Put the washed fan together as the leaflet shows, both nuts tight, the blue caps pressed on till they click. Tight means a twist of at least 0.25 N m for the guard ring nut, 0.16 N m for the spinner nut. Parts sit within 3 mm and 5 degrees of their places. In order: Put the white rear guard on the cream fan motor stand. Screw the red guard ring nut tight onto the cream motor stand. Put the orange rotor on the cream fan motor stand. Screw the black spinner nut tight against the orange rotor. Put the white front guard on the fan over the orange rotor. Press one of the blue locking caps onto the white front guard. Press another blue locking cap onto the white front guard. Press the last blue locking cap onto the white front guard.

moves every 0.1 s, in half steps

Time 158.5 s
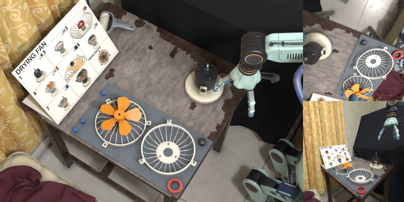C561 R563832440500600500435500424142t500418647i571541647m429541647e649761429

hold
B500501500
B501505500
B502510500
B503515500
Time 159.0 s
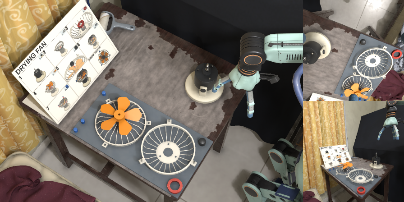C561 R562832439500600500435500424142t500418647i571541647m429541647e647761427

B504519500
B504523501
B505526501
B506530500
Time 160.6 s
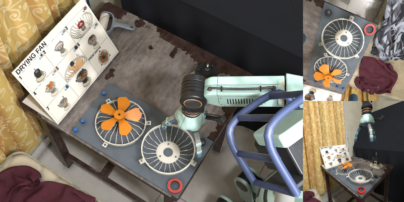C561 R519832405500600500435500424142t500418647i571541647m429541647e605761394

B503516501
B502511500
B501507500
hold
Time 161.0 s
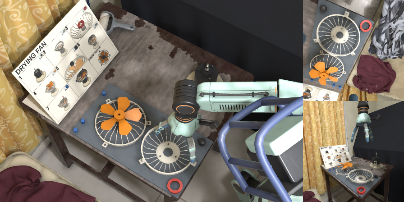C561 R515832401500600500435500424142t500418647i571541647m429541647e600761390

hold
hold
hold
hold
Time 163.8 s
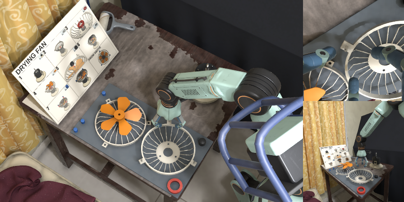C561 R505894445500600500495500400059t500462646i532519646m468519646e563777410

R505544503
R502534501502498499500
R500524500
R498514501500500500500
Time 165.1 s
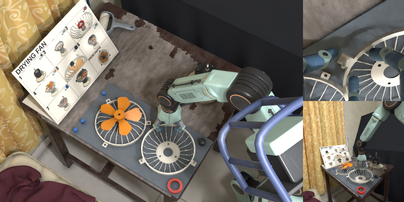C561 R506903445500600500496500400051t500467646i529517646m471517646e559781412

Rt500504500i497498500m503498500
Rt500504500i497498500m503498500
Rt500504500i497498500m503498500
Rt500499500i497498500m503498500
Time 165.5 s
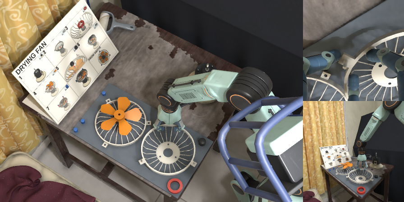C561 R506903445500600500496500400042t500471646i525515646m475515646e559781412

Ri497498500m503498500
Ri497498500m499500500
Ri497498500
Ri497498500
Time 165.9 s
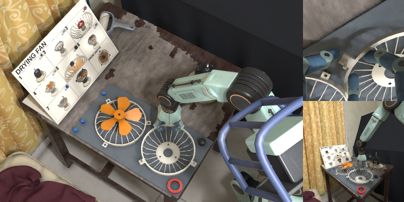C561 R506903445500600500496500400041t500469646i522513646m475514646e559781412

Rt500503499i498498499m504498499
Rt500511496i488493494m515492494
Rt500504500i497498500m503498500
Rt500497501m501499502
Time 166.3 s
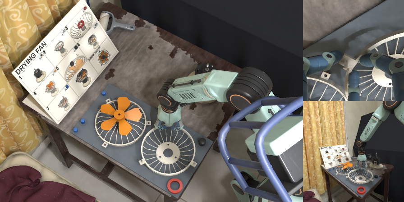C561 R506903445500600500496500400029t500472646i516510645m482511644e559781412

Ri501499503m499500503
Ri499498501
Ri497498500m504498500
Ri496497500m504497500
Ri496497500m504497500
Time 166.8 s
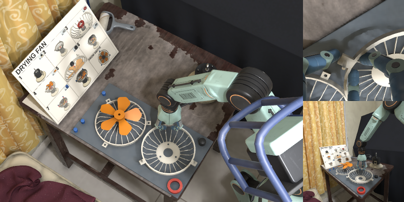C561 R506903445500600500496500400029t500469646i515509646m484510647e559781412

Ri496497500m504497500
Ri496497500m505497500
Ri496497500m505497500
Ri495497500m505497500
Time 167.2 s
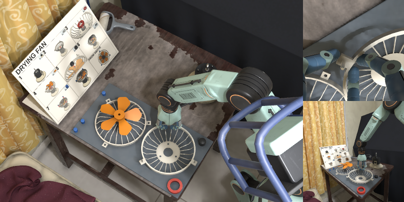C561 R506903445500600500496500400023t500469646i510507647m488507647e559781412

Ri495497499m505497499
Ri495496499m505497499
Ri495496499m505497499
Rm505497500
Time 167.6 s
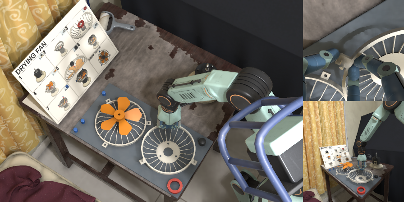C561 R506903445500600500496500400017t500468647i507504647m493505647e559781412

Rt500511497i487492491m512493492
Rt500521492i476486480m523486481
Rt500528487i469482470m530483471
R498480501t500527488i471483472m529484473
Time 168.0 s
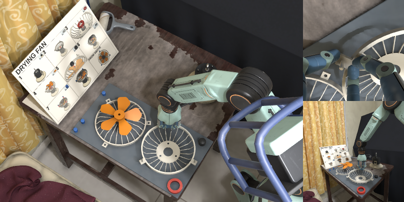C561 R506904445500600500496500400012t500470646i505503646m495503646e559781412

R498450501t500527488i470483472m529483473
R500424500
R499410498
R499402498500504500500
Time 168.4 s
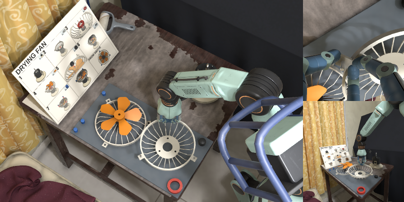C561 R506889445500600500496500400012t500470646i504503646m495503646e566775408

R501402502498512501500
R507404509498520501500
R515406517496528501500
R531416531496534501500
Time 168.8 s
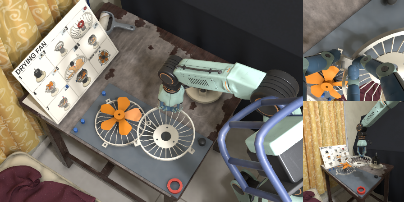C561 R507867447499600500481500402012t500470646i504503646m495503646e574769403

R548434545496538501500
R557456557496540501500
R562476566496540499500
R565490571496540499500
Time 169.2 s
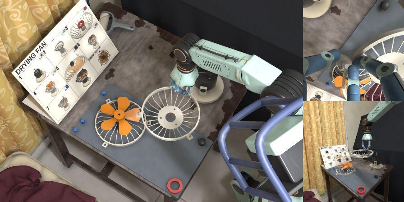C561 R519856459497600498453497412012t500470646i504503646m495503646e580767403

R568498572498538501500
R566498567498532501500
R566498565498528499500
R555500555499518498500
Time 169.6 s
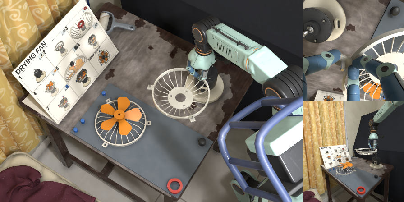C561 R534856474496600496432495427012t500471646i504503646m495503646e582768407

R542502540500508500500
R525500522
R508498508
hold
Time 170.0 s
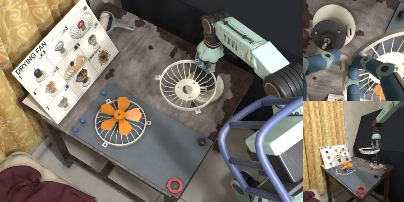C561 R540856480496600496429495430012t500471646i504503646m495503646e583769409

hold
R512500522
R527502544500498500500
R535502559498496501500
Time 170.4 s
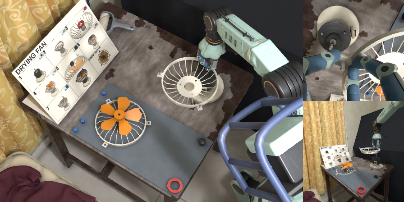C561 R543856485496600496430495429012t500471646i504503646m495503646e582770412

R538498562
R540498562501498502500
R540500562501496502500
R539500560
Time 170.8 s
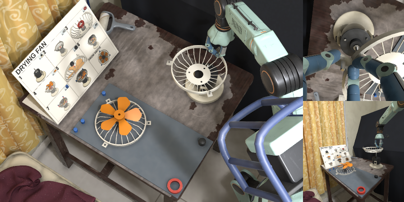C561 R551856498496600496432494427012t500471646i504503646m495503646e582774421

R540502562
R539510558
R533522551
R519540532
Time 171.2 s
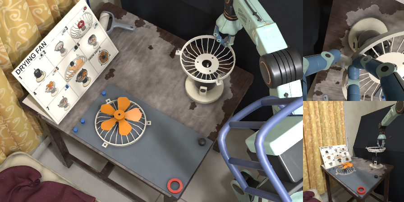C561 R559858511495600495432494427011t500471646i504503646m495503646e583780431

R508552512
R501544502
R498530499
R499522498
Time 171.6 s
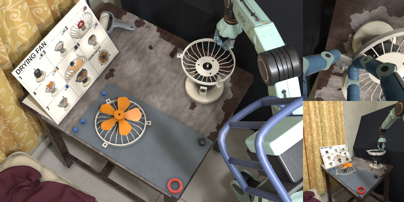C561 R560868513496600496432494427011t500471646i504503646m495503646e583782434

R500514500
R500508500
R500506500
R500504500
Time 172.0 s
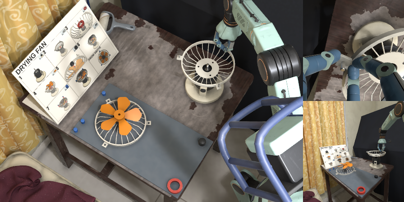C561 R560870513496600496432494427011t500471646i504503646m495503646e583782435

hold
hold
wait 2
R500502500499500502500
R500504500
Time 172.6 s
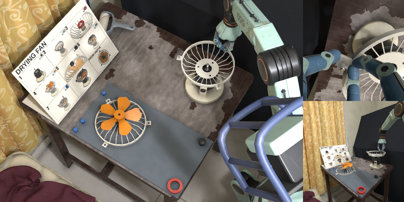C561 R560871513495600496432494427011t500471646i504503646m495503646e583783435

R500506500
R499506498
R499504498
R502502499
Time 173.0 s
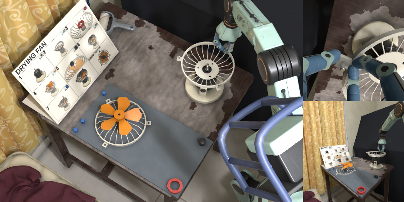C561 R560872513495600495432493427011t500471646i504503646m495503646e583783435

R502504499
R501504502
R499504502
hold
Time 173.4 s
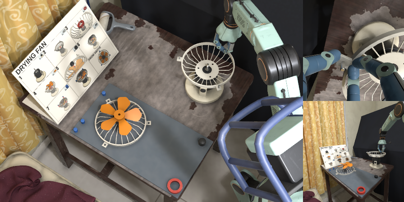C561 R560873513495600495432493427011t500471646i504503646m495503646e583783436

R498504501
R498504499
R497504497
R499504498
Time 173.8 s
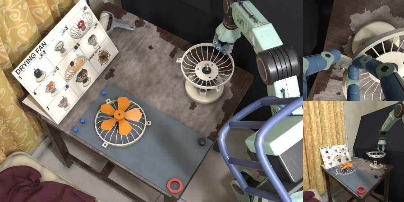C561 R560874513495600495432493427011t500471646i504503646m495503646e582783436

R502504499
hold
R502502501
R501504502
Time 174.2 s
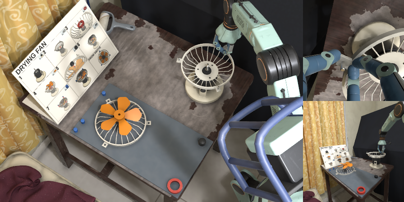C561 R560875513495600495432493427011t500471646i504503646m495503646e582783436

hold
R498504501
R500504500
R502506499
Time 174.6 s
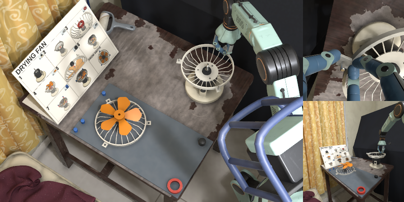C561 R560876513495600495432493427011t500471646i504503646m495503646e582784436

R502506499
R500506500
hold
hold
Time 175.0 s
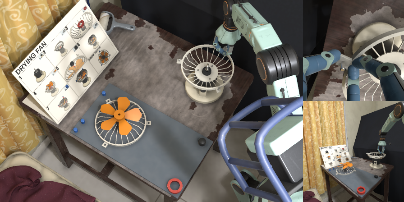C561 R560877513495600495432493427011t500471646i504503646m495503646e582784436

hold
Rt500524490i474484477m525486478
Rt500513496i493495491m507496492
Rt500501500i516509500m484509500
Rt500495501i525513501m476513501
Rt500494501i525511502m476512502
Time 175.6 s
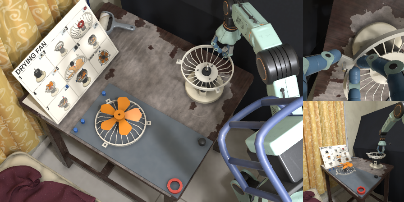C561 R560877513495600495432493427029t500470646i515510645m485510645e582784436

Rt500494501i517508501m484508501
Rt500498500i506503500m494503500
Ri501501500
Rt500501500m501500500
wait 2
